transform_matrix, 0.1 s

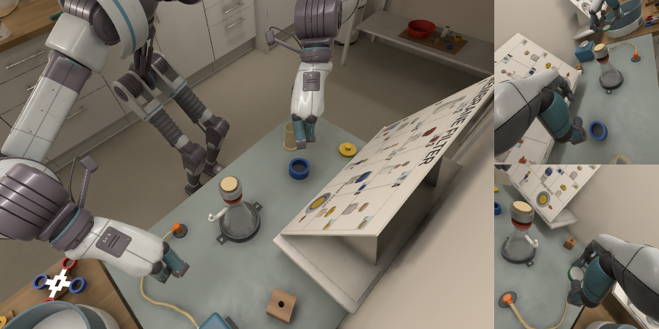R 583 -622 1003, 0 0 -100, 99 14 0, 20, tips 24 30 133, 25 86 135, 8 56 81. L 692 -211 1024, 0 0 -100, -42 91 0, 25, tips 24 -27 133, 25 -90 135, 9 -55 93. Camera 848 -641 1525, -37 47 -80, 86 51 -9
right matrix: -0.139 0.990 0.003 0.583 0.990 0.139 0.001 -0.622 0.000 0.003 -1.000 1.003; gripper: 0.020; thumb: 0.024 0.030 0.133; index: 0.025 0.086 0.135; middle: 0.008 0.056 0.081
left matrix: -0.906 -0.423 0.001 0.692 -0.423 0.906 0.001 -0.211 -0.001 0.001 -1.000 1.024; gripper: 0.025; thumb: 0.024 -0.027 0.133; index: 0.025 -0.090 0.135; middle: 0.009 -0.055 0.093

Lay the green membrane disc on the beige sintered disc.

right matrix: -0.139 0.990 0.002 0.585 0.990 0.139 0.003 -0.610 0.002 0.002 -1.000 1.024; gripper: 0.005; thumb: 0.025 0.033 0.132; index: 0.025 0.081 0.134
left matrix: -0.906 -0.423 0.001 0.692 -0.423 0.906 0.001 -0.211 -0.001 0.001 -1.000 1.023; middle: 0.009 -0.055 0.092
